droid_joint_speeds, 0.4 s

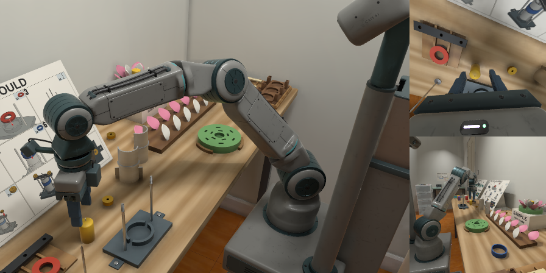R joints -37 37 37 65 -21 85 40, 384 493 76, 0 0 -100, 49 -87 0, 54. Torso joints 261. Camera -120 901 649, 41 -75 -52, -86 -51 6

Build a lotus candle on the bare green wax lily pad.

[0.00, 0.00, 0.00, 0.01, 0.00, -0.01, -0.01, 0.54, 0.000]
